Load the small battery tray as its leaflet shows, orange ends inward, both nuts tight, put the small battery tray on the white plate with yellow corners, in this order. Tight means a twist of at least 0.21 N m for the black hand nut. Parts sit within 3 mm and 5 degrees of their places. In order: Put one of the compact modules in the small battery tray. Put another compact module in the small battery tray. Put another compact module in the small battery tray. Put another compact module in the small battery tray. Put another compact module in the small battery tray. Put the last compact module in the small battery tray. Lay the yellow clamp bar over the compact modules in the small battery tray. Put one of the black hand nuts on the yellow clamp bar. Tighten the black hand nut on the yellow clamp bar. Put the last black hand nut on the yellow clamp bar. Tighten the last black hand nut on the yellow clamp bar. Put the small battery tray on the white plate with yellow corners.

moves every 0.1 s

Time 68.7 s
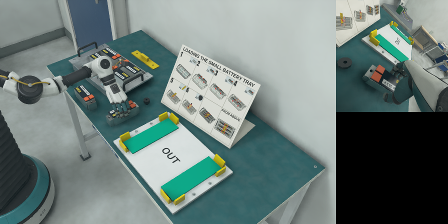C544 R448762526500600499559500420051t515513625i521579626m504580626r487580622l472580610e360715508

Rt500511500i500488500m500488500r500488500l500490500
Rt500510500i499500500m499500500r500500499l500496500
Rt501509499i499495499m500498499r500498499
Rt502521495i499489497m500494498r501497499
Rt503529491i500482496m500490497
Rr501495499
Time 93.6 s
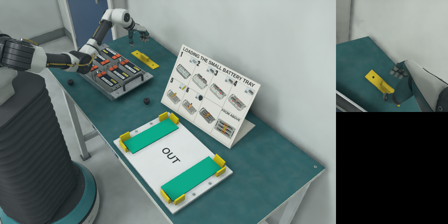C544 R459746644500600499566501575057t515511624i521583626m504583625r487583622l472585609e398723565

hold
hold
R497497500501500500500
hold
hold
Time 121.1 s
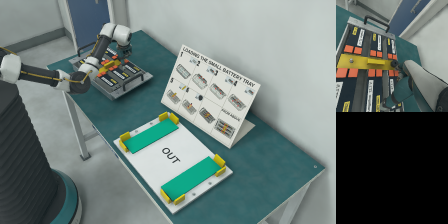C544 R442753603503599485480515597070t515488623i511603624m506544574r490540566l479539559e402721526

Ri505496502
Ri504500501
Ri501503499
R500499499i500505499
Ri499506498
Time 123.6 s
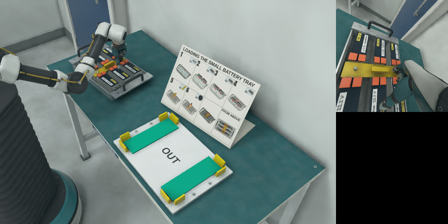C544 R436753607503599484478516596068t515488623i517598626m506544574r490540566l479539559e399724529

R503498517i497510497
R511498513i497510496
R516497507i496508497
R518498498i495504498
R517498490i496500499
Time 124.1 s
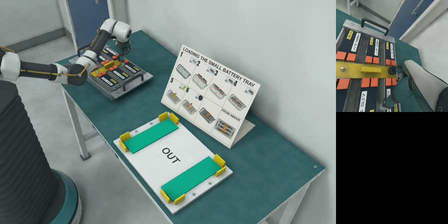C544 R442753611503599485477516596075t515488623i514612621m506544574r490540566l479539559e398719537

R510498485i498497501
R504498481i499494502
R499498485i501494503
Ri503494503
Ri504497502
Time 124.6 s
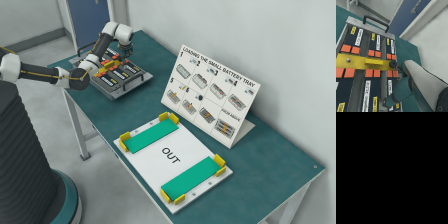C544 R444753605503599485479516596072t515488623i511605623m506544574r490540566l479539559e401720531

Ri504498501
Ri505499501
R496499499i506500501
R495499497500501500500i506501501
R493499496500503500500i507501501
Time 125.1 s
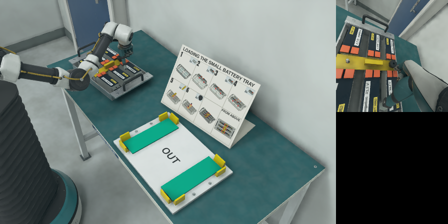C544 R444753605503599485481516597071t515488623i513604624m506544574r490540566l479539559e401720530

R491498496500504500500
R490498496500504501500i507502500
R490499496500504501500
R491499497500503501500i505506499
R491499498500503500500i504507498
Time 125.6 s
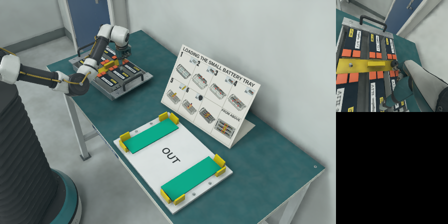C544 R441753603501599485489516598069t515488623i518601625m506544574r490540566l479539559e401723525

R491498498500503500500i503508498
R491498499500500500500i502508497
R492498500500497500500i502508497
R492498502500495500500i501508497
R492498503501494500500
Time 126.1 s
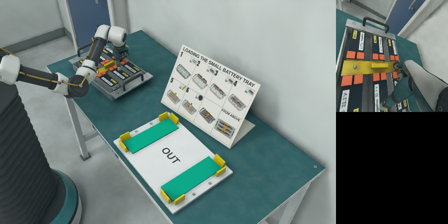C544 R438753603502599484487516598070t515488623i519603625m506544574r490540566l479539559e401724523

R493498505501494500500i500509497
R494497506501495500500
R495497507500496500500i499507497
R496497507500496500500i498504497
R497498506i497501499
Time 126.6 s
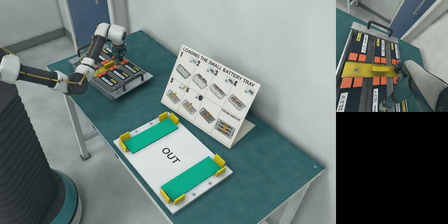C544 R436753606503599485479516596074t515488623i519611621m506544574r490540566l479539559e399724527

R498498505i496497501
R498498505500502500500i497495502
R498498505i498495502
R499498506500503500500i498496501
R500498506500505500500
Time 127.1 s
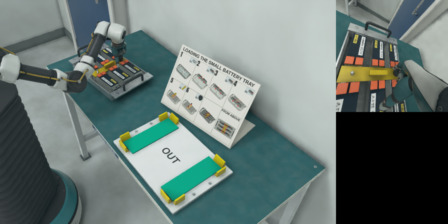C544 R435753609502599484481516597071t515488623i517604624m506544574r490540566l479539559e397724531

R501499506501508500500i497500500
R502498505501510499500
R503498504500512499500i496500499
R505498502500516499500
R506498499500518500500
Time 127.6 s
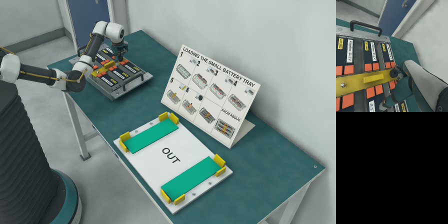C544 R436753612500599485498515599072t515488623i517606624m506544574r490540566l479539559e396725533

R506499494499514500500i496498500
R505499491499510499500
R503499490499507499500
R502499491499506500500i499496501
R501500491499503500500
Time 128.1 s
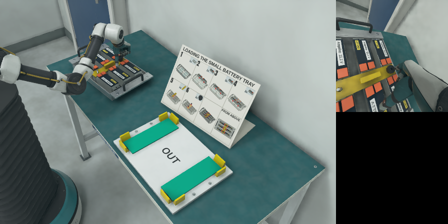C544 R438752610497599485515515598072t515488623i512607623m506544574r490540566l479539559e396726530

R500500491i501495502
R498500491500498500500i502498501
R498499493i503500500
R498499493499497500500i504501500
R498498493499496500500i504502500
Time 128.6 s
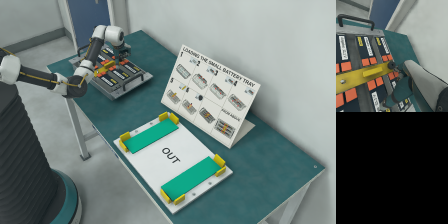C544 R439753606498599485513516598069t515488623i513600625m506544574r490540566l479539559e398726526

R497497493500493500500i504506499
R496498493500491500500i504505499
R495498494501490501500i505503499
R493497495501488501500i506501500
R490496498500484500500i507500501
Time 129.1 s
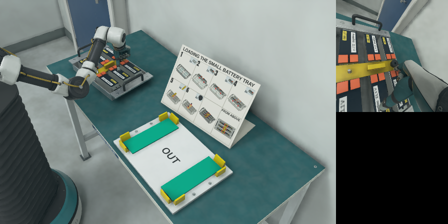C544 R438753603500599484498516599070t515488623i515602625m506544574r490540566l479539559e400725522

R490497501500482500500i507503500
R493498504500487500500i503506498
R496499505500492501500i502505498
R497498506501495500500i499505498
R496498506501495500500i501507497
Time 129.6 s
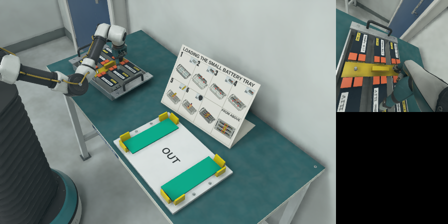C544 R436753605503599485480515597071t515488623i519605624m506544574r490540566l479539559e400724526

R497498505i499505498
R497497505i497502499
R498498505500501500500i496501499
R498498505500502500500i497501500
R499498506500503500500i497502499
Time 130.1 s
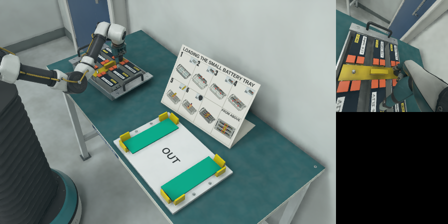C544 R435753608502599485480515597070t515488623i518602625m506544574r490540566l479539559e398724530

R500498506500504500500i496504498
R501498507500508499500i496507497
R502498507500511499500i495508497
R504498507500513499500i495510496
R500499499500497500500i495512495
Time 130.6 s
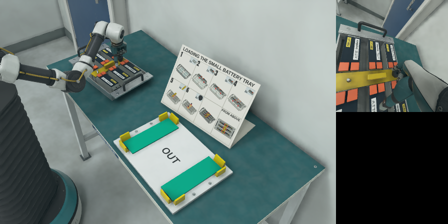C544 R434753611500599484491516598070t515488623i519603625m506544574r490540566l479539559e396724532

Ri492513494
Ri494505497
Ri498501500
hold
Ri501497502
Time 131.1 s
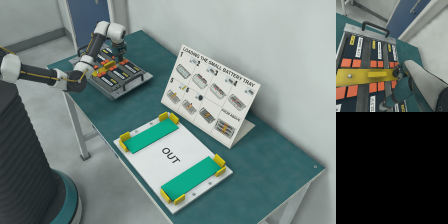C544 R435753610501599484484516597074t515488623i512610621m506544574r490540566l479539559e397724532

Ri502497502
R500498502500500499500i502496502
R500497506i502496502
R500497511503499499500i501496502
R501497514506498500500
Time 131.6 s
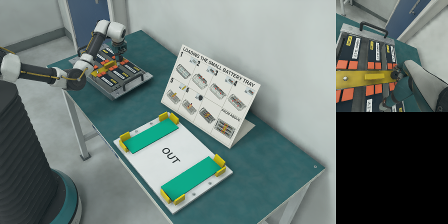C544 R435753612502599485484515598072t515488623i515606624m506544574r490540566l479539559e396723534

R501499517508497501500
R502499518509497502500i500501500
R501500515508497502500
R500499510506498501500
R499499505504499500500
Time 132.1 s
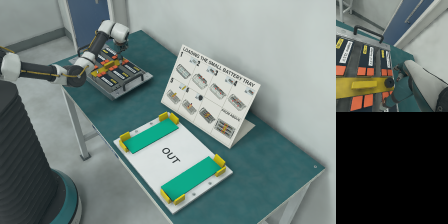C544 R436753621500600499479501598071t515488623i515604624m506544574r490540566l479539559e396721538

R499499502
hold
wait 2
Rt500509501i500491501
R499498500t500511501i500488501
Rt500514501i500487501
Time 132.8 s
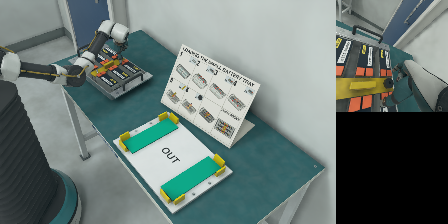C544 R437753622500600500479500598062t515494624i515598625m506544574r490540566l479539559e396721538

Rt500512500i500488500
R498500499t500512500i500488500
R498501499t500512500i500489500
Rt500511500i500490500
R499499499t500509500i500495500
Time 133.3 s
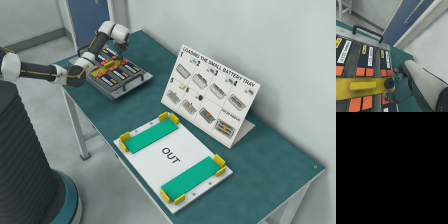C544 R437754622500600500479500598031t515515625i515577626m506544574r490540566l479539559e395721538

Rt500502500i500496500
Rt500502500
Ri500496500
Rt500504500i500495500
R499499499500501500500t500512500i500488500
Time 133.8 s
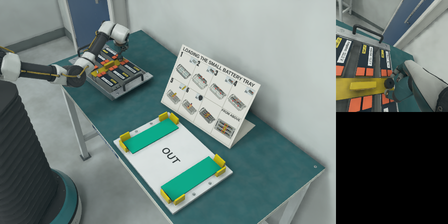C544 R437754622500600500479500598021t515521625i515570626m507544574r490540566l479539559e395721538

R499500499500502500500t500512500i500494500
R499499499500503500500t500505500i500493500
R498499500500505500500t501510497i502488496m500500499r500500499l500500499
R498499500500508500500t502520493i504477492m500500497r500500497l500500497
R498499499500512500500t502525492i504475490
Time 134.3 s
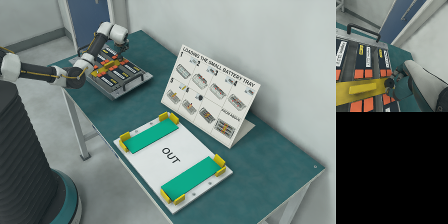C544 R437755622500600500488500599014t514525624i516564626m507544572r490540564l479539557e395723537

R498498499501515500500t503526491i503476490m500500497r500500497l501500497
R498498499501517499500t505527490i504474489m500500497r500500497
R499498499500518499500t507528490m500500497l501501498
R500498499500519500500i504474489m500500497r500500497l500500498
R498498499500518500500t509529489i501471487m500500497l500500498
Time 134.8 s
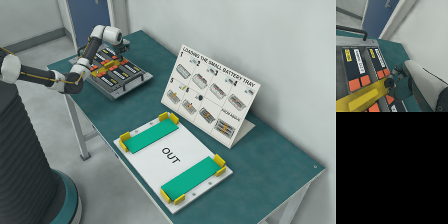C544 R437755622500600500519499598012t511527624i523564626m507544567r490540560l479540554e392728534

R497498499500518500500m500500497r500501497l500500498
R497498500500518500500t511529489m500500497l500501498
R499498499500518500500
R499498499499518500500t515528491i502474489m500501498r500501499l500501499
R499498499499516500500t516526491i501475490l500501499
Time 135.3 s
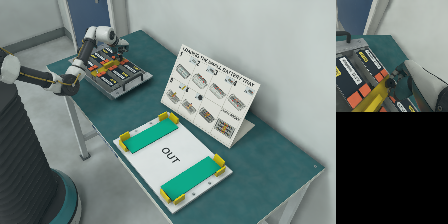C544 R436755622500600500547500588013t508527624i515564625m507545563r490541557l478541551e387732535

R500497499499512499500i503476491r499501499
R500497498500508499500t517525492i504478492r499501499
R499498498500507499500t517524493i504480493
R499498499500507500500t516523493i503480493r500501499
R498498499500507500500t516522493
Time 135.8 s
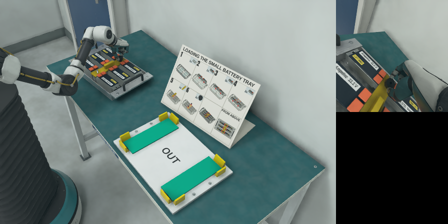C544 R437755622500600500558500581013t510526624i517564626m507545563r490543556l478542551e384733537

R498498499500507500500
R499498499500499500500
hold
R499498499
hold
hold
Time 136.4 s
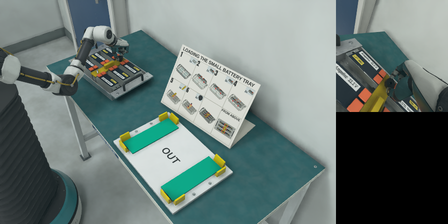C544 R437755622500600500558500582014t512526624i517564625m507545563r490543556l478542551e384733537

Rt510516496i500485495
R498497499t503505499i500496499
R499495499t500499500i500501500
R499494499t500497500i501503500
R498490498500500500500t501495500i501505500m500500501r500500501
R495487497500498500500t502487500i500514500m500499505r500497503l500499501
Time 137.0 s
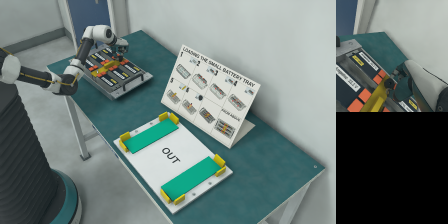C544 R436753622500600500558500581019t512522624i517568626m507545563r490543556l478542551e384732537

R488481493500495500500t503491500i499512500m500498507r500498506l500498505
R479478489500491500500t502495500i498507500m500499507r500499504
R468479483500486500500m500500506r500500503
R460483478500482500500r500500502l501499503
R457489476500481500500r500500502l501499503
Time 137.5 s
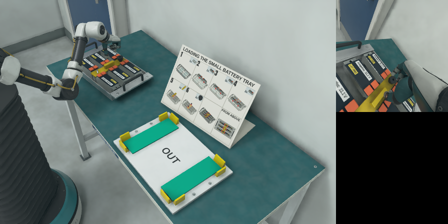C544 R425745616501600501543499591033t515514624i515580626m507544573r490540562l478539556e386735529

R456494476500480500500r500500502
R456497476499480501500m500500501r500500502l500500502
R455498476499480501500r500500502
R456498476499480501500r500500502
R455499476500480501500
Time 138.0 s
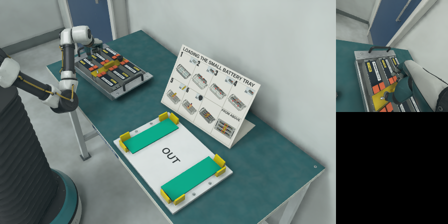C544 R403743604501600500510500600033t515514624i515580626m507544574r490540565l478539559e388739515

R455501477500480501500
R456503477500480501500
R456507477499480501500
R457513477499481501500
R463521481500484501500
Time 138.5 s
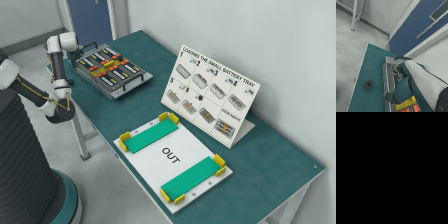C544 R382746592500600500476500597033t515514624i515580626m507544574r490540566l478539559e384743504

R471526486500488500500
R482525492500492500500
R491521496
R497514499
R499507500
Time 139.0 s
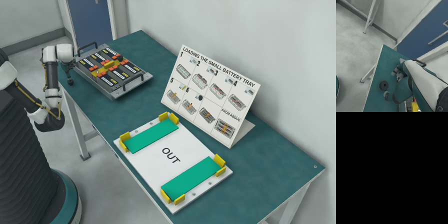C544 R374758588500600500464500593033t515514624i515580626m507544574r490540566l478539559e374749498

R499502501
hold
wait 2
R499498500
R499499500
R499505500500499500500
